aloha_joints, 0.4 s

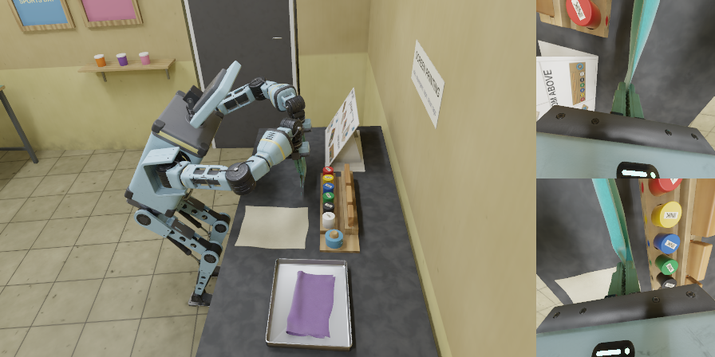R joints 130 22 -77 80 87 -102 -32, 601 -111 161, 13 0 -99, 99 0 13, 3. L joints 144 21 -100 79 -77 87 -34, 603 103 159, 12 0 -99, -99 1 -12, 3. Torso joints 308. Base. Camera 707 -1500 1112, -14 80 -58, 99 12 -9
[2.512, 0.364, -1.749, 1.375, -1.341, 1.525, -0.596, 0.03, 2.262, 0.385, -1.348, 1.404, 1.510, -1.776, -0.557, 0.03, 0.308, 0.000, 0.000, 0.000]

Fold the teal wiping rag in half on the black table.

[2.514, 0.365, -1.749, 1.375, -1.343, 1.524, -0.596, 0.05, 2.262, 0.385, -1.350, 1.406, 1.507, -1.776, -0.557, 0.02, 0.308, 0.000, 0.000, 0.000]
